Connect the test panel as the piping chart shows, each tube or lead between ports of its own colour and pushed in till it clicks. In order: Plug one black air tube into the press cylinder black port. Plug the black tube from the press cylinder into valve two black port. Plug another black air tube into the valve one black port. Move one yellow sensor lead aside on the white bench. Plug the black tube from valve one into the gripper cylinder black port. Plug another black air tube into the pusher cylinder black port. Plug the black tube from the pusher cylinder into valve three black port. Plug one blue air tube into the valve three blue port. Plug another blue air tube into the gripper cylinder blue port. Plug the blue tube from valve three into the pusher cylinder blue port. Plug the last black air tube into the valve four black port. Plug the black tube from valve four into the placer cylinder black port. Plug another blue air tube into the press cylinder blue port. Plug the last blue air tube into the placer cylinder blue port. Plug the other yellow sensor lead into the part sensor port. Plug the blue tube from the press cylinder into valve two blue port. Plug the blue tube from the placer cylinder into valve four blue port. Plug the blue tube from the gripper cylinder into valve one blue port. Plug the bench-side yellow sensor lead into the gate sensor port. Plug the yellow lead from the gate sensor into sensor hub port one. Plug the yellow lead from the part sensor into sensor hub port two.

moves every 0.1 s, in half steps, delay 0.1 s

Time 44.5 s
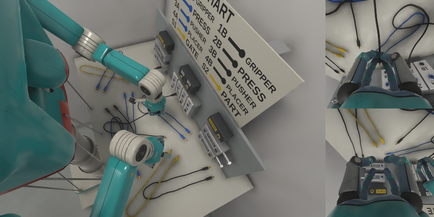C562 R510645283540590518529469591030t500478623i522500623m500521623r478500623e464623210 L507660330513599503427508568006t500507622i509500623m500487625r488500625e441611370

L488460575500482500500
L487472587500476498500
L489494593500472498500
L495516590498470496500
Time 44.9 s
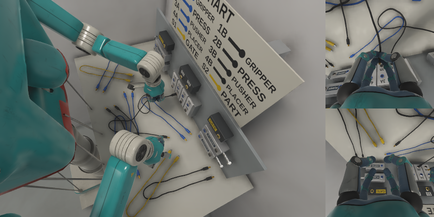C562 R510645283540590518529469591030t500478623i522500623m500521623r478500623e464623210 L505652345513599504419508558006t500507622i509500623m500487625r488500625e438612380

L506542577498472496500
L517560562498476498500
L523558542498484498500
L524546524498490498500
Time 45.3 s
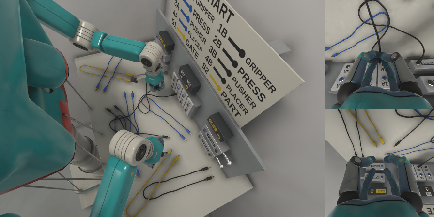C562 R510645283540590518529469591030t500478623i522500623m500521623r478500623e464623210 L507661362514599505409511540006t500507622i509500623m500487625r488500625e433614386

L517528509
L510512505
hold
hold
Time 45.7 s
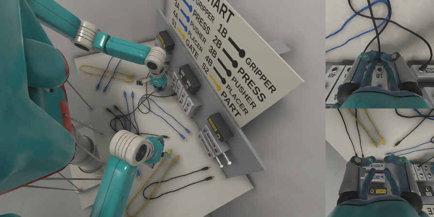C562 R510645283540590518529469591030t500478623i522500623m500521623r478500623e464623210 L511668365514599505407512536006t500507622i509500623m500487625r488500625e434614385

hold
hold
hold
hold
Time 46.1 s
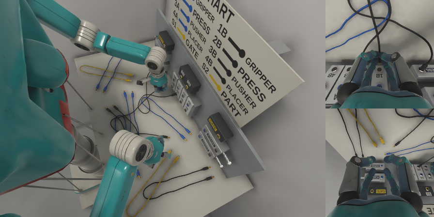C562 R510645283540590518529469591030t500478623i522500623m500521623r478500623e464623210 L511668366514599505407512536006t500507622i509500623m500487625r488500625e434614385

L510498503502500498500
L519498508502500496500
L525498510502500496500
L527500512
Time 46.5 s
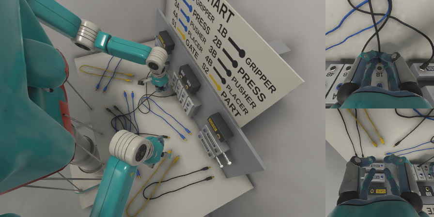C562 R510645283540590518529469591030t500478623i522500623m500521623r478500623e464623210 L513668366516599506408512536006t500507622i509500623m500487625r488500625e436613385

L523500510500502498500
L516502505500502498500
L510500505
L508498503
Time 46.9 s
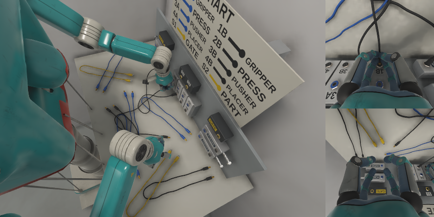C562 R510645283540590518529469591030t500478623i522500623m500521623r478500623e464623210 L518669369517598506408513537006t500507622i509500623m500487625r488500625e439610385

L504498502
hold
hold
hold
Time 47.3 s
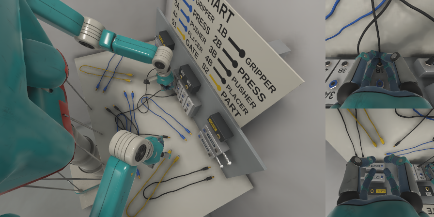C562 R510645283540590518529469591030t500478623i522500623m500521623r478500623e464623210 L519669369517598507408514537006t500507622i509500623m500487625r488500625e440610384

L506496502
L510496505
L515496507
L517496507
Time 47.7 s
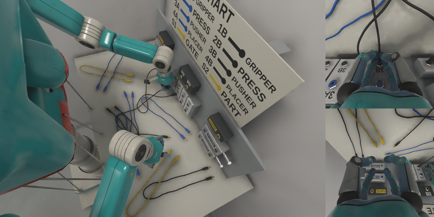C562 R510645283540590518529469591030t500478623i522500623m500521623r478500623e464623210 L519669369517598507408513537006t500507622i509500623m500487625r488500625e441609384

L517496507
L519496510
L519496510
hold
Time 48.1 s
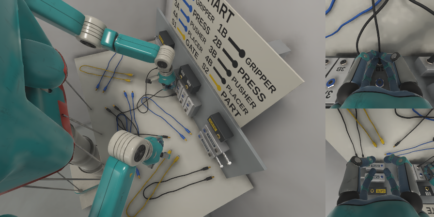C562 R509644282540590518529469591030t500478623i522500623m500521623r478500623e464623210 L521669370516598506408513537006t500507622i509500623m500487625r488500625e443607383

hold
hold
L502496500
L492498497
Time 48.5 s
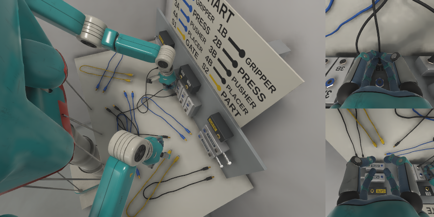C562 R509644282540590518529469591030t500478623i522500623m500521623r478500623e464623210 L521669370516598506408513537006t500507622i509500623m500487625r488500625e443607383

L490498495
hold
hold
R496488498t500499500i501500500m500501500r499500500 L496498498i476500483m500527482
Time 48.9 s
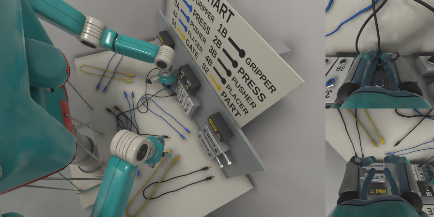C562 R510645283540590517529470591030t500478623i522500623m500521623r478500623e464623210 L521669370518598507408514537006t500507622i509500623m500487625r488500625e441609384

R500482500498500502500 L498498500t500492493i484500488m500520487r520500486
R508482503496496506500 Lt500505498i500500496m500504495r504500494
R520488506491488509500 L496498498t500514501i511500500m500493499r492500498
R538516507483480517500 L492494495t500515502i514500501m500491499r490500499
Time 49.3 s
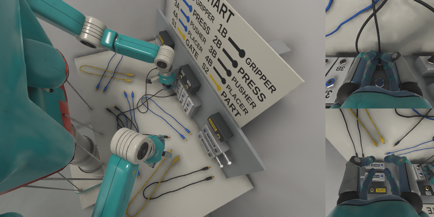C562 R511642283538591517529471591031t500478623i522500623m500522623r478500623e467623212 L521669370518598507408514537007t500507621i509500622m500487624r487500624e442608384

R552544508478474522500 L488490495t500512502i514500502m500490500r490500500
R558562507480470525500 L490486497t500505501i507500501m500495501r495500501
R558570505484470523500 L490482499t500501500i502500500m500498500
R554576502488470521500 L488478499
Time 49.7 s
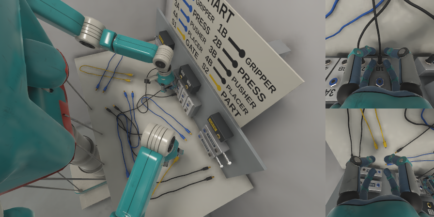C562 R520651285521597509514488598031t500477623i522500623m500522623r478500623e479620217 L519668369517598507408514537031t500522623i522500623m500478623r478500623e440609385

R548576502490472521500 L486478499
R534566501493478515500 L490482499
R520554502497484510500 L494490500
R508534499500492504500
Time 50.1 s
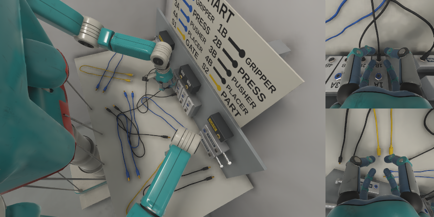C562 R530667285505600504495496600031t500477623i522500623m500522623r478500623e488616222 L517664369517598507408514537031t500522623i522500623m500478623r478500623e438610386

R502518498
R498506498500500500500
R498500500
hold
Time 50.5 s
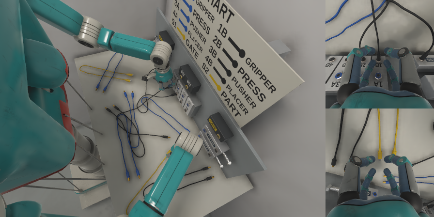C562 R531673285503600504492496600031t500477623i522500623m500522623r478500623e489616223 L517664369517598507408514537031t500522623i522500623m500478623r478500623e438610386

hold
hold
Le496510480
L500496498e493516465
Le493514463
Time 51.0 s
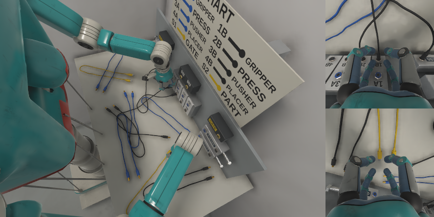C562 R531673285503600504492496600031t500477623i522500623m500522623r478500623e489616223 L517664369517598506408514537031t500522623i522500623m500478623r478500623e438611385

L498498500
hold
hold
hold
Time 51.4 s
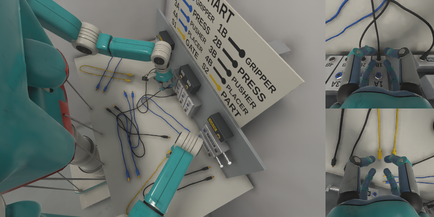C562 R531672285503600504492496600031t500477623i522500623m500522623r478500623e489616223 L517664369517598507408514537031t500522623i522500623m500478623r478500623e437613380

hold
L494492500
L488482503498500500500
L471466510494500502500
L455450517490500503500
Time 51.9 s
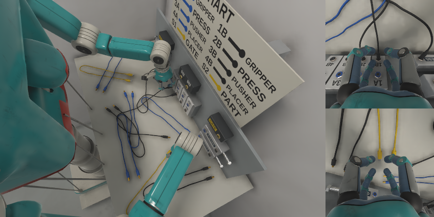C562 R531673285503600504492496600031t500477623i522500623m500522623r478500623e489616223 L516662369517598506408514537031t500522623i522500623m500478623r478500623e436613381

L436442529486500501500
L419442540482502497500
L406454547483502491500
L402464550485502485500
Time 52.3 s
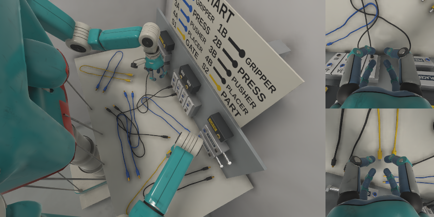C562 R531673285503600504492496600031t500477623i522500623m500522623r478500623e489616223 L503651375518598496408518535031t500522623i522500623m500478623r478500623e425618388

L400472550491500481500e382530523
L400478550498498478500e375522512
L400486548508498479500e367514510
L402494545518498479500
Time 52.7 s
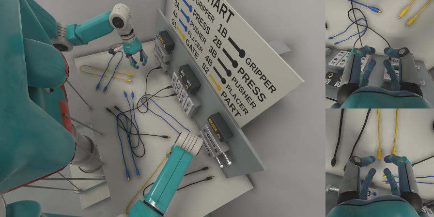C562 R531672285503600504492496600031t500477623i522500623m500522623r478500623e489616223 L482645386531594490412533534031t500522623i522500623m500478623r478500623e400624394

L411504537527494486500
L423510530533492493500
L450514518528494498500
L473516508520496502500
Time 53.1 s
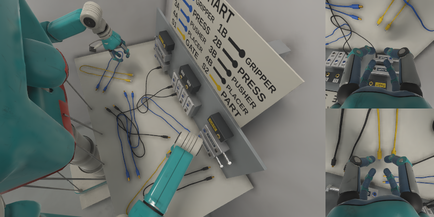C562 R531672285503600504492496600031t500477623i522500623m500522623r478500623e489616223 L464646395542591508414536537031t500522623i522500623m500478623r478500623e374624394

L490514501510498503500
L496508500
hold
L500500500
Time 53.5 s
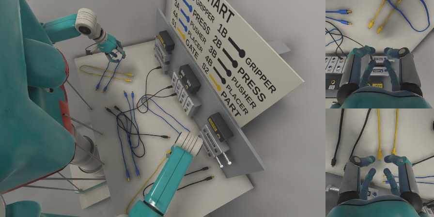C562 R531672285503600504492496600031t500477623i522500623m500522623r478500623e489616223 L460649397540590517413532539031t500522623i522500623m500478623r478500623e370623393

hold
hold
R496512496504500496500
R493526491509498493500
